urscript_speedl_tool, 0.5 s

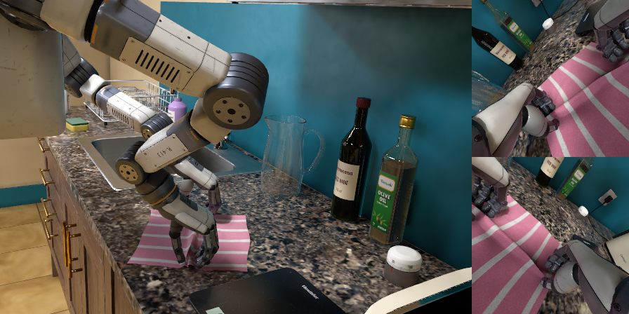R -55 450 753, -1 100 0, 99 1 14, 19, tips 14 26 125, 21 60 126, 4 60 125, -12 60 122, -28 62 109. L -57 451 938, 0 100 0, -100 0 9, 19, tips 15 -29 124, 21 -63 125, 4 -62 125, -12 -60 122, -28 -62 109. Camera 466, 2 31 95, 100 -7 0

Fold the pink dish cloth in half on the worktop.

speedl(in_tool([0.000, 0.000, -0.001, 0.00, 0.00, 0.00]), a=5) # right
rq_move(237) # right
set_thumb([0.000, -0.004, -0.001]) # right
set_index([0.000, -0.018, -0.001]) # right
set_middle([0.000, -0.016, 0.000]) # right
set_ring([0.000, -0.019, 0.000]) # right
set_little([0.001, -0.019, 0.000]) # right
speedl(in_tool([0.000, 0.000, 0.000, 0.00, 0.00, 0.00]), a=5) # left
rq_move(248) # left
set_thumb([-0.001, -0.012, -0.001]) # left
set_index([0.000, 0.014, 0.000]) # left
set_middle([0.000, 0.012, 0.000]) # left
set_ring([0.000, 0.017, 0.000]) # left
set_little([0.000, 0.019, 0.000]) # left
